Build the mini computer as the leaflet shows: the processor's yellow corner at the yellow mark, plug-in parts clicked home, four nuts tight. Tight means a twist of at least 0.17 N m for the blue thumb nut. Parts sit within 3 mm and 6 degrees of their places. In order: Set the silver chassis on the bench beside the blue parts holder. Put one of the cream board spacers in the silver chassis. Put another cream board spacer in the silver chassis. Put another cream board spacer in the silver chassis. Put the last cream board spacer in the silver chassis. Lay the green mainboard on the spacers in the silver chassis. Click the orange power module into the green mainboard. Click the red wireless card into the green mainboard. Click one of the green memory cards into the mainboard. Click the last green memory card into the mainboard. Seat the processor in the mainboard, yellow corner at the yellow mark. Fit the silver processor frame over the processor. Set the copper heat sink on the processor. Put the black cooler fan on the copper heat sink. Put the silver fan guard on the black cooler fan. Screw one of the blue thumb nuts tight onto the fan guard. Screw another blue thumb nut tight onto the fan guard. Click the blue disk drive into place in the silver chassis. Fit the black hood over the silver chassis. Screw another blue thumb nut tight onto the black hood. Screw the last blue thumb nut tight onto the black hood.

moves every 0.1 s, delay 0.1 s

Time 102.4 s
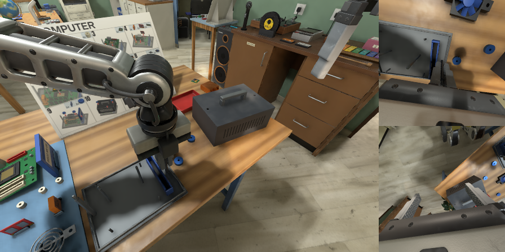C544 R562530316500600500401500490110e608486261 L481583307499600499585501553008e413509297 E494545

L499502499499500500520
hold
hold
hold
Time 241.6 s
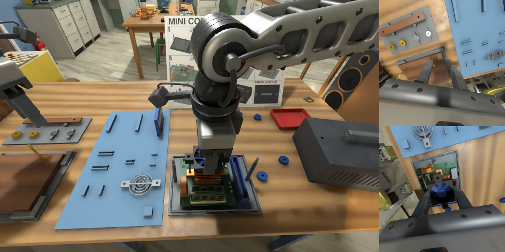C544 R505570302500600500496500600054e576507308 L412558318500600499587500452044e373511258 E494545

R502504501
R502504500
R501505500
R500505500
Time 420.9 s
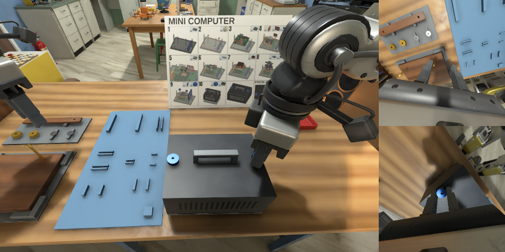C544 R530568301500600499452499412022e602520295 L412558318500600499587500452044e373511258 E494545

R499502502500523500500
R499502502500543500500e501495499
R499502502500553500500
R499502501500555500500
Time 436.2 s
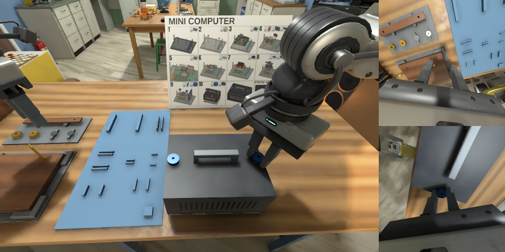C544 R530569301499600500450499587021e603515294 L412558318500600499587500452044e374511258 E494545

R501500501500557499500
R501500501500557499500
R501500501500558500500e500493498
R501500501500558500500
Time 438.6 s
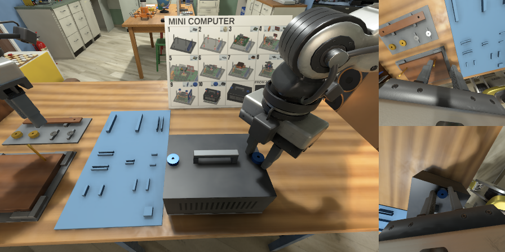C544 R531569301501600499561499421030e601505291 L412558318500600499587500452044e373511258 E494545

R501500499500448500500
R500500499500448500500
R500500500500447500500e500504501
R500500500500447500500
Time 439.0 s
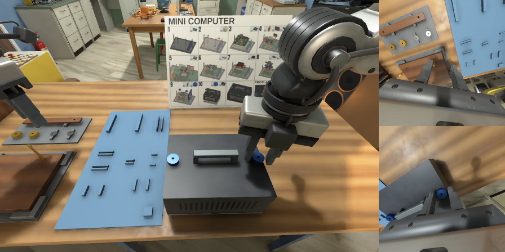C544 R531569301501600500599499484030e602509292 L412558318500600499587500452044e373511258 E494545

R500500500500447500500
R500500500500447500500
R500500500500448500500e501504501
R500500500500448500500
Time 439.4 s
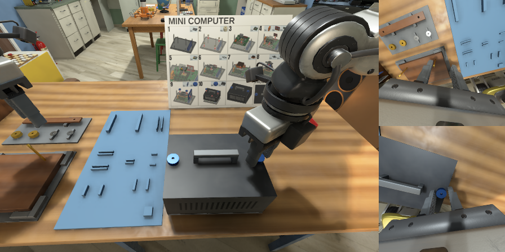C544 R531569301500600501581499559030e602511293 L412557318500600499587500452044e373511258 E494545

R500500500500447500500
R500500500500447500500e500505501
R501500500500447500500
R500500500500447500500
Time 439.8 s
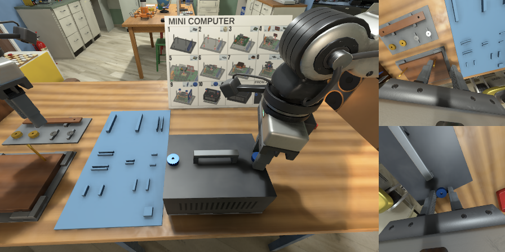C544 R531569301500600501517499599030e602513293 L412558318500600499587500452044e373511258 E494545

R500500500500447500500e499504501
R500500501500448500500
R500500500500448500500
R500500500500447500500e499504501
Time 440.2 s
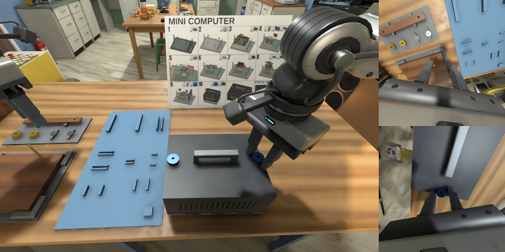C544 R531569301499600501443499582030e603515294 L412558318500600499587500452044e373511258 E494545

R500500500500447500500
R500500500500447500500
R500500500500447500500e499503501
R500500500500447499500
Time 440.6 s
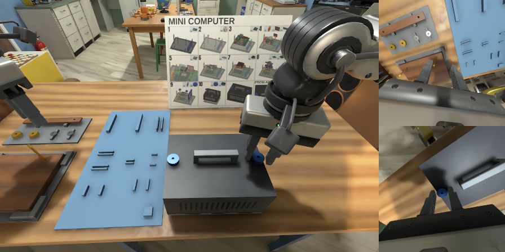C544 R531569301499600500402499518030e603517294 L412558318500600499587500452044e373511258 E494545

R500500500500448499500
R500500500500448500500
R500500500500447500500e501502500
R500500500500447500500
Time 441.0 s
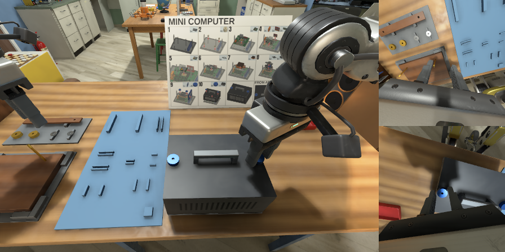C544 R531569301499600500417499444030e603520295 L412558318500600499587500452044e373512258 E494545

R500500500500447500500
R500500500500459500500
R500500500500480500500
hold
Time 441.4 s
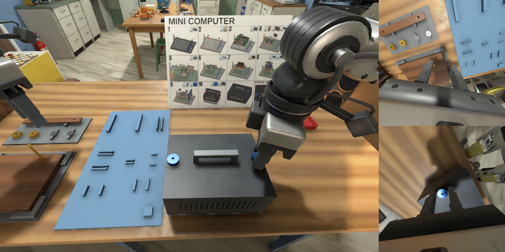C544 R531569301500600499468499405030e603521295 L412558318500600499587500452044e373511258 E494545

hold
R500500500500500500470
hold
hold
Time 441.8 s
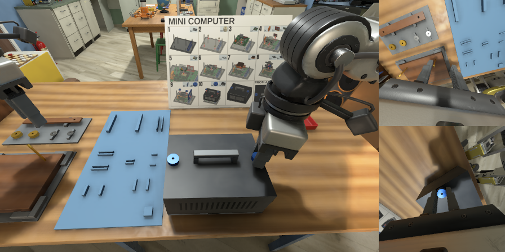C544 R531569301500600499470499405021e602521295 L412558318500600500587500452044e373511258 E494545

hold
R501500501500513500500
R501500501500535500500e501495498
R501500501500551500500
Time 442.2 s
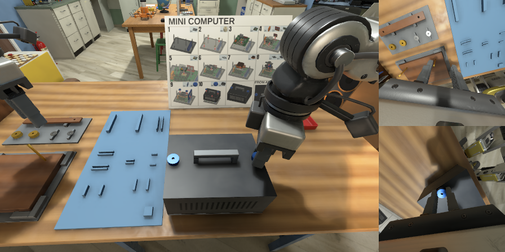C544 R531569301500600499457499410021e603521295 L412558318500600500587500452044e374511258 E494545

R501500501500557500500
R501500501500558500500e500494498
R501500501500558500500
R501500501500557500500
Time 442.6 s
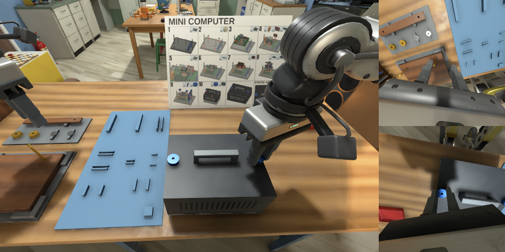C544 R531569301499600500405499469021e603519295 L412558318500600499587500452044e374511258 E494545

R501500501500557500500
R501500501500558500500e500493498
R501500501500558500500
R502500502500558500500
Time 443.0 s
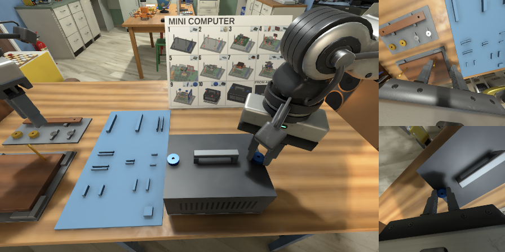C544 R530569301499600500413499550021e603517294 L412558318500600500587500452044e374511258 E494545

R502500501500558500500e500494498
R502500501500558499500
R502500502500558499500
R502500501500558499500e499493499
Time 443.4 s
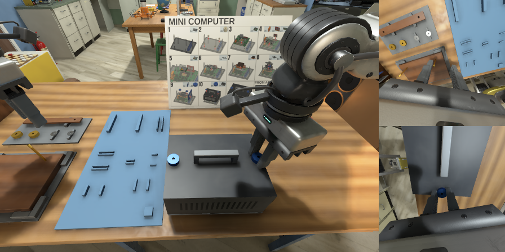C544 R530569301499600500479499598021e603515294 L412558318500600500587500452044e374511258 E494545

R502500501500558499500
R502500501500558499500
R502500501500558500500e501494497
R502501501500557500500
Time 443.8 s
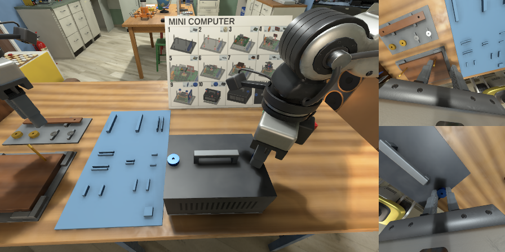C544 R531569301500600501559500581021e602513293 L412558318500600499587500452044e374511258 E494545

R502501501500557499500
R502501501500558499500e499494499
R502501500500558500500
R501501500500558500500
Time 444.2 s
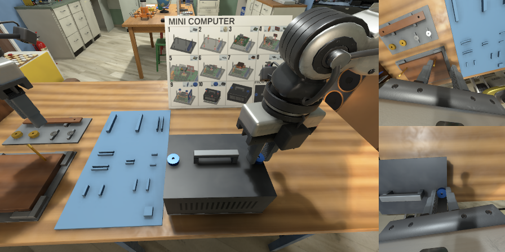C544 R531569301500600501599500510021e602510293 L412558318500600500587500452044e374511258 E494545

R501500501499558499500e500491498
R501500501499558500500
R501500501500557499500
R501501501500545499500
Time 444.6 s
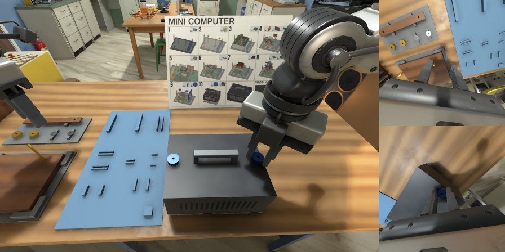C544 R531569301500600500574500433021e602507292 L412558318500600500587500452044e374511258 E494545

R501500501500523500500
hold
hold
R501500501500500499515
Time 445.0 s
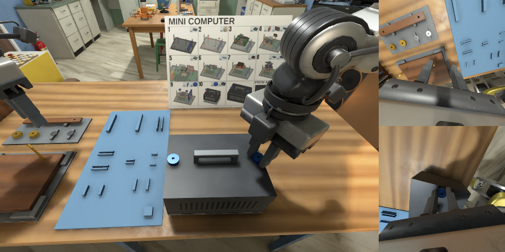C544 R531569301500600500551500414021e602506291 L412558318500600500587500452044e373511258 E494545

R501500501500500499509
hold
hold
R500500499500496500500
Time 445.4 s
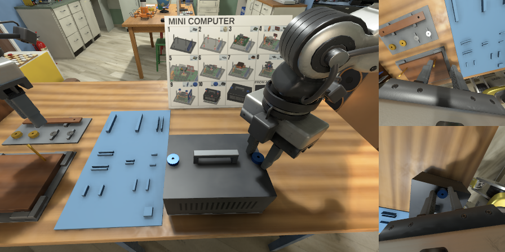C544 R531569301501600500550499414030e602506291 L412558318500600499587500452044e373511258 E494545

R500500500500478500500
R500501500500459500500e501502501
R500500500500450500500
R500500499500448500500
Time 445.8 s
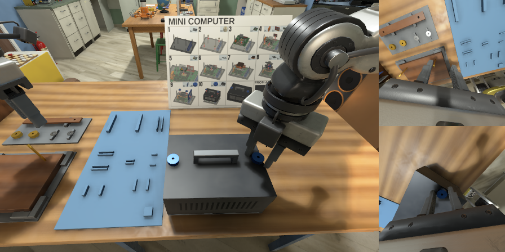C544 R531569301501600500580499440030e602507292 L412558318500600499587500452044e373512258 E494545

R500500500500447500500
R500500500500447500500e501505501
R500500500500447500500
R500500500500447500500
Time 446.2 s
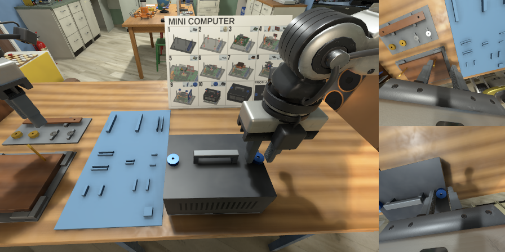C544 R531569301501600500599499514030e602509292 L412558318500600499587500452044e373511258 E494545

R500500500500447500500e501504501
R500500500500448500500
R500500500500448500500
R500500501500447500500
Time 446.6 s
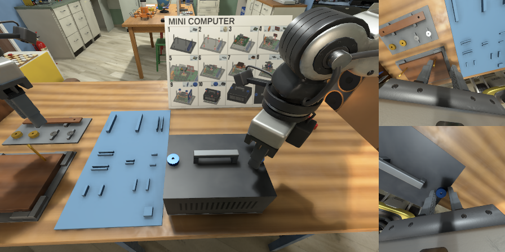C544 R531569301500600501561499579030e602511293 L412558318500600500587500452044e373511258 E494545

R500500501500447500500e501503500
R500500501500447500500
R500500500500447500500
R500500500499448500500
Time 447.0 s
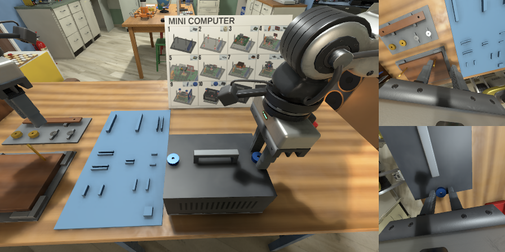C544 R531568302500600501487499599030e603513293 L412558318500600499587500452044e373511258 E494545

R500500500500448500500e499503501
R500500500500447500500
R500500500500447500500
R500500500500447500500
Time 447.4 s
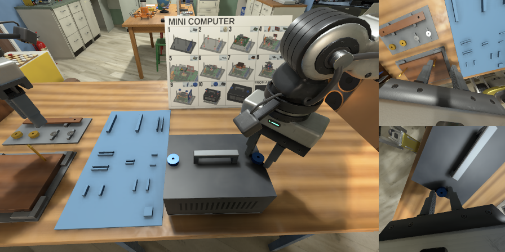C544 R531569302499600500422499562030e603516294 L412558318500600500587500452044e373511258 E494545

R499500500500447500500e500502501
R500500499500447500500
R500500499500448500500
R500500500500448500500
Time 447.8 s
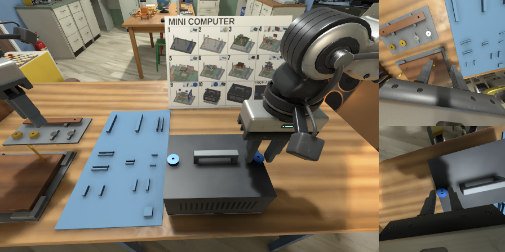C544 R531569301499600500401499489030e603518294 L412558318500600499587500452044e373512258 E494545

R500500500500447500500e499503501
R500500500500447500500
R500500500500447500500
R500500500500451500500
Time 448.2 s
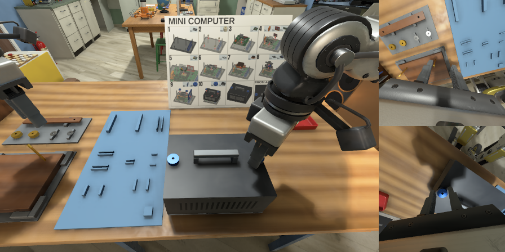C544 R531569301499600499437499423030e603520295 L412558318500600499587500452044e373511258 E494545

R500500500500469500500
R500500500501488500500
hold
R500500500500500500470
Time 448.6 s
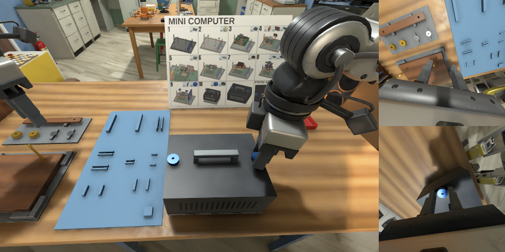C544 R531569301500600500470500405030e603521295 L412558318500600499587500452044e373511258 E494545

hold
R500500500
Re499497500
R500500500500504500500
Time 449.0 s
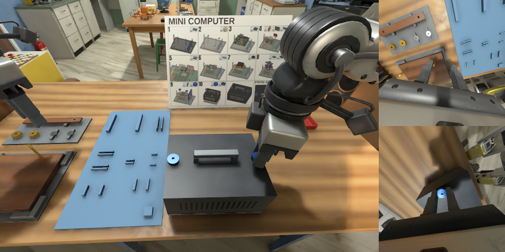C544 R531569301500600499470499405021e603522295 L412558318500600499587500452044e373511258 E494545

R500500501500524500500
R500500501500545500500e499496499
R500500501500555500500
R500500501500557500500
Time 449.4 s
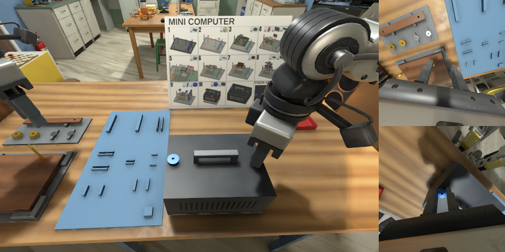C544 R531569301499600499433499426021e603520295 L412558318500600499587500452044e373511258 E494545

R500500501500557500500e501493498
R501500501500557500500
R501500501500557500500
R501500501500557500500
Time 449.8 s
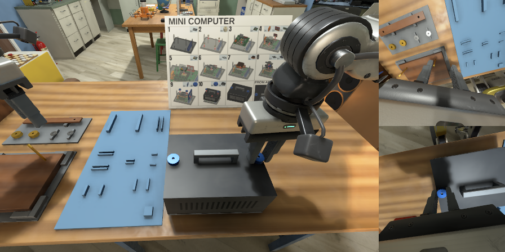C544 R531569301499600500400499500021e603518294 L412558318500600500587500452044e374511258 E494545

R501500501500558500500e498494499
R501500501500558499500
R501500501500557500500e499492498
R501500501500557500500
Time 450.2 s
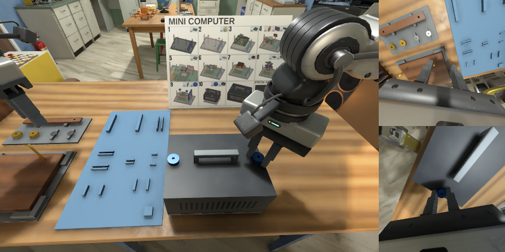C544 R530569301499600500433499575021e603516294 L412558318500600500587500452044e374511258 E494545

R501500501500558500500
R502500501500558500500
R502500501500557500500e499494498
R502500501500557499500
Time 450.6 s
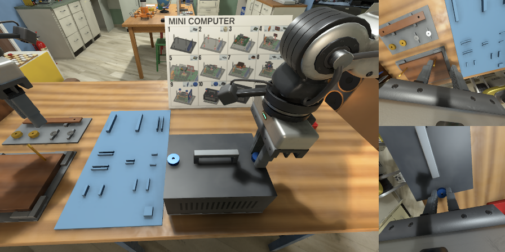C544 R530569301499600501511499599021e603514293 L412558318500600499587500452044e374511258 E494545

R502500501500557499500
R502500500500558500500e500492497
R502500500500558500500
R501500500499557500500
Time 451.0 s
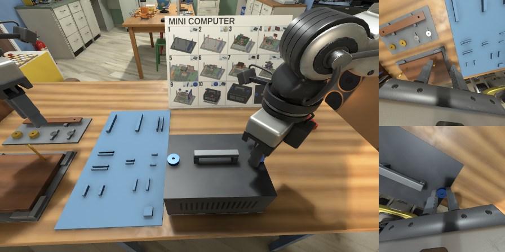C544 R531569301500600501581500558021e602511293 L412558318500600499587500452044e374511258 E494545

R502500500499557500500
R502500500499558500500e499493497
R501500500500558499500
R501500500500558499500
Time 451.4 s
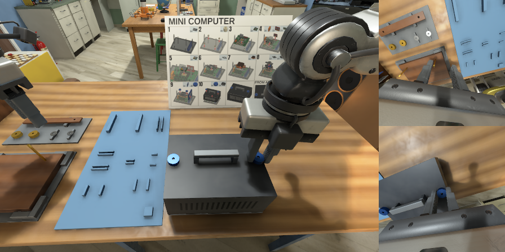C544 R531569301500600500598500480021e602509292 L412558318500600499587500452044e374511258 E494545

R501500500500559500500
R501500500500555500500e500493497
R500500499500535500500
R500500499499514500500
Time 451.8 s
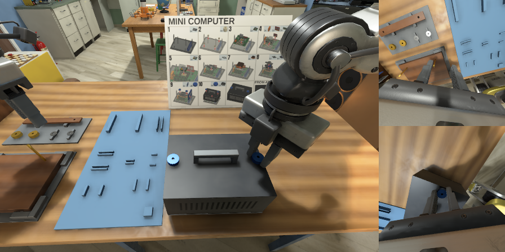C544 R531569301500600500555500417022e602507291 L412558318500600499587500452044e373512258 E494545

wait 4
R500500499
hold
hold
R500500499500521500500
R500501499500539500500
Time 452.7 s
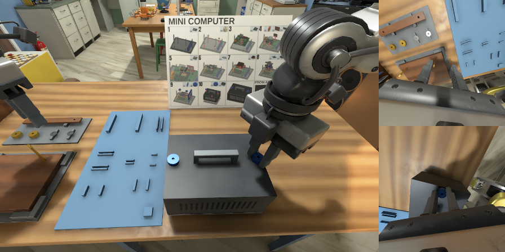C544 R531569301500600500550500414021e602506291 L412558318500600499587500452044e373511258 E494545

R500501499500532499500
hold
R500500499499504500500
hold
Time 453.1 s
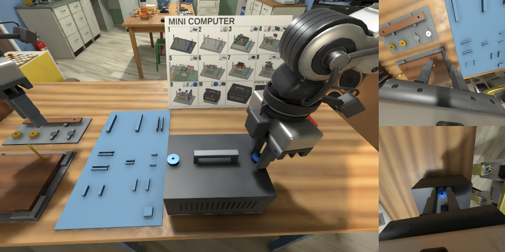C544 R531569301501600500515500401022e601505291 L412558318500600499587500452044e373511258 E494545

hold
R501500499500500500514
R501500499500500500507
hold
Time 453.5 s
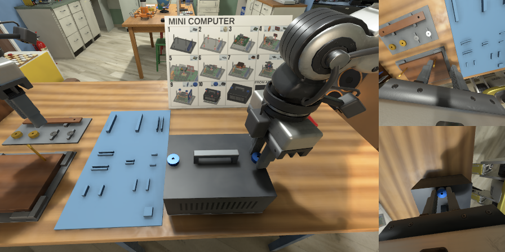C544 R531569301500600500514500401027e602505291 L412558318500600499587500452044e373511258 E494545

hold
R499500501500497500500
R499500501500482500500e499500501
R500500500500465500500
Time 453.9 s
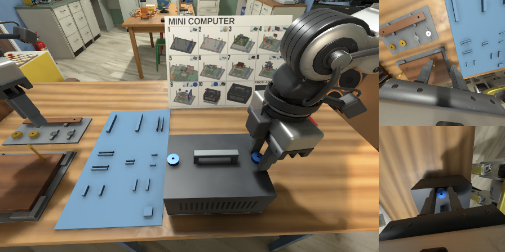C544 R531569301500600500516500401029e602505291 L412558318500600499587500452044e373511258 E494545

R500500500500457500500
R500500500500455500500e500503501
R500500500500455500500
R500500500500458500500
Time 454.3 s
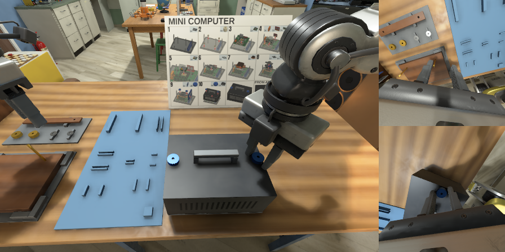C544 R531569301500600500567500426029e602507291 L412558318500600499587500452044e373511258 E494545

R501500500500473500500
hold
hold
R500500500500500500470
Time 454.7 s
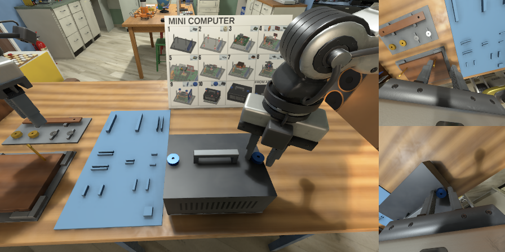C544 R531569301500600500591500458029e602508292 L412557318500600499587500452044e373511258 E494545

hold
hold
hold
R501500499500504500500
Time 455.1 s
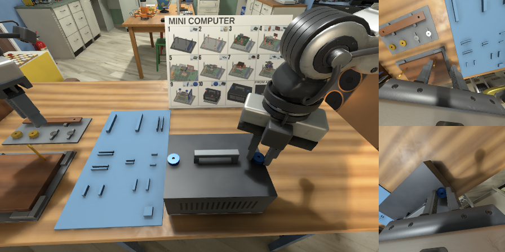C544 R531569301500600500591500458022e602508292 L412558318500600499587500452044e374511258 E494545

R501500500500519500500
R501500500500536499500
R501500500500545499500e498492499
R501501500500547500500
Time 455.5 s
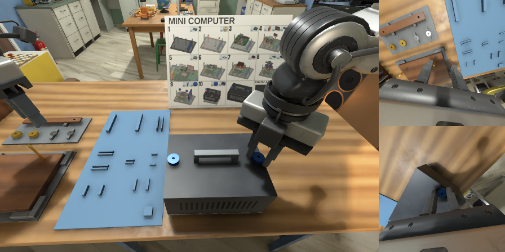C544 R531569301501600500572500431023e602508292 L412558318500600499587500452044e373511258 E494545

R500501499500546500500
R500500499499542500500
R500500500499527500500
R500500500500511500500
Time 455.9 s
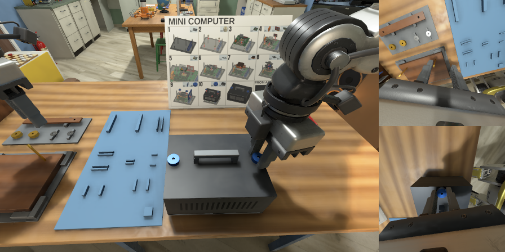C544 R531569301500600500519499402023e602505291 L412558318500600499587500452044e373511258 E494545

R500500500500503500500
hold
R500500500500501500514
R500500500500501500508
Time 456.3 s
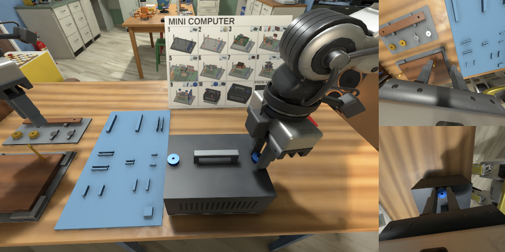C544 R531569301500600500514500401022e602505291 L412558318500600499587500452044e373512258 E494545

hold
hold
R500498500
R502490499500499500500
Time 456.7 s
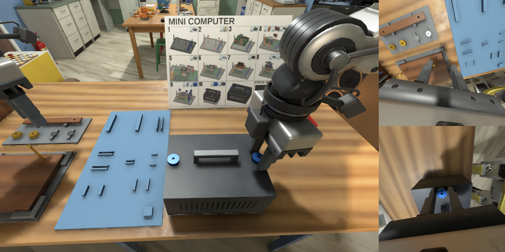C544 R531569301500600500514500401030e602505291 L412558318500600499587500452044e373511258 E494545

R506481499500498500540e506493490
R518476498500494500540e516497480
R530475497500490500532e525506471
R540480497500487500500e530516465
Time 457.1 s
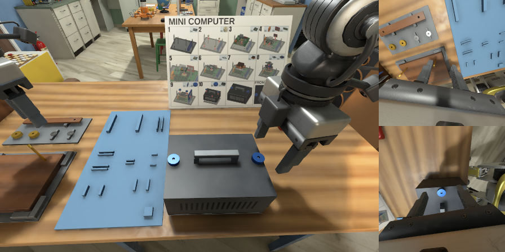C544 R536561300500600500520500402080e605504286 L412558318500600499587500452044e374511258 E494545

R543486497500485500500
R539490497500486500500
R531493497500489499500
R517496498500494499500
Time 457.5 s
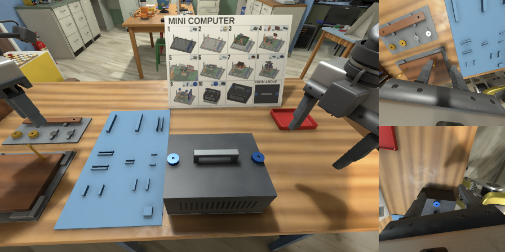C544 R553554299499600500539500408080e617512272 L412557318500600500587500452044e373511258 E494545

R506499500
hold
hold
hold
